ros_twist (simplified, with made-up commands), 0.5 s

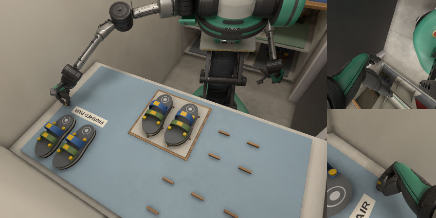R 494 -756 867, 17 -8 -98, -18 -98 5, 3, tips 15 33 124, 16 57 126, 6 44 68, -10 40 60, -21 40 54. L 11 275 652, -77 -19 -61, -25 -78 57, 96, tips 15 12 123, 21 -106 124, 4 -106 125, -13 -107 122, -28 -104 102. Base. Camera 968 -100 1596, -55 -19 -81, -18 98 -10

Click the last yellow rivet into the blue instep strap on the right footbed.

right_twist: {linear: {x: -0.001, y: 0.000, z: 0.012}, angular: {x: 0.00, y: 0.00, z: 0.00}}
right_gripper: {position: 0.000}
right_thumb: {thumb_x: 0.001, thumb_y: -0.006, thumb_z: 0.003}
right_index: {index_x: 0.000, index_y: 0.006, index_z: 0.002}
right_middle: {middle_x: 0.000, middle_y: 0.000, middle_z: 0.000}
right_ring: {ring_x: -0.002, ring_y: 0.004, ring_z: 0.000}
right_little: {little_x: -0.001, little_y: 0.001, little_z: 0.000}
left_twist: {linear: {x: 0.000, y: 0.000, z: 0.000}, angular: {x: 0.00, y: 0.00, z: 0.00}}
left_gripper: {position: 0.096}
left_thumb: {thumb_x: 0.000, thumb_y: 0.000, thumb_z: 0.000}
left_index: {index_x: 0.000, index_y: 0.000, index_z: 0.000}
left_middle: {middle_x: 0.000, middle_y: 0.000, middle_z: 0.000}
left_ring: {ring_x: 0.000, ring_y: 0.000, ring_z: 0.000}
left_little: {little_x: 0.000, little_y: 0.000, little_z: 0.000}
cmd_vel: {linear: {x: 0.000, y: 0.000}, angular: {z: 0.000}}
